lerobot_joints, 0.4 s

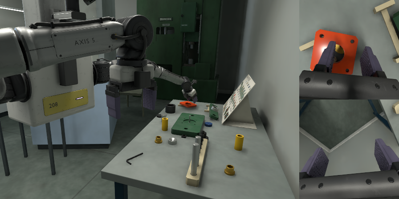R joints 107 33 -87 99 106 -99 85, 504 -125 1138, 0 0 -100, 30 96 0, 94. L joints 97 89 -131 43 93 -36 -149, 269 964 884, 15 57 -81, 93 -36 -9, 51. Torso joints 293. Base. Camera 791 -517 1288, -50 82 -26, 85 52 1
{"right_j1.pos": 107.0, "right_j2.pos": 32.8, "right_j3.pos": -87.1, "right_j4.pos": 99.3, "right_j5.pos": 106.1, "right_j6.pos": -99.4, "right_j7.pos": 85.4, "right_grip.pos": 100, "left_j1.pos": 96.8, "left_j2.pos": 88.6, "left_j3.pos": -131.2, "left_j4.pos": 42.5, "left_j5.pos": 93.0, "left_j6.pos": -36.5, "left_j7.pos": -149.3, "left_grip.pos": 55, "t1.pos": 293.3, "forward.pos": 0.0, "left.pos": 0.0, "turn_left.pos": 0.0}

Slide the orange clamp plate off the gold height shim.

{"right_j1.pos": 107.2, "right_j2.pos": 32.7, "right_j3.pos": -87.0, "right_j4.pos": 99.2, "right_j5.pos": 106.3, "right_j6.pos": -99.6, "right_j7.pos": 85.4, "right_grip.pos": 100, "left_j1.pos": 86.5, "left_j2.pos": 85.7, "left_j3.pos": -131.4, "left_j4.pos": 39.7, "left_j5.pos": 104.1, "left_j6.pos": -29.9, "left_j7.pos": -152.9, "left_grip.pos": 55, "t1.pos": 290.9, "forward.pos": 0.0, "left.pos": 0.0, "turn_left.pos": 0.0}
